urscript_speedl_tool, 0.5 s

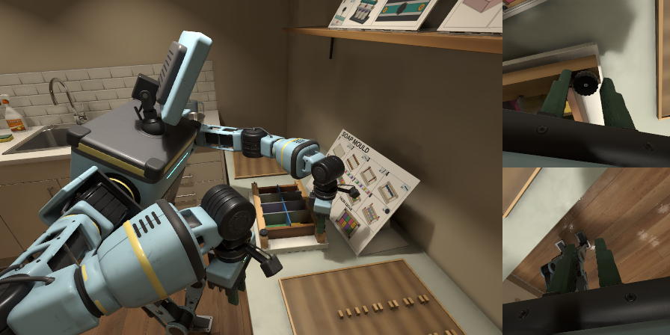R -50 474 328, 0 100 0, -38 0 -92, 22. L 201 585 634, 0 100 0, -35 0 -94, 36. Base. Camera 674, -2 49 87, 100 4 0

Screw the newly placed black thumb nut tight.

speedl(in_tool([0.000, 0.000, 0.000, 0.00, 0.00, 0.00]), a=5) # right
rq_move(204) # right
speedl(in_tool([0.000, 0.000, 0.000, 0.00, -0.01, -2.13]), a=5) # left
rq_move(173) # left
set_base([0.000, 0.000, 0.000])
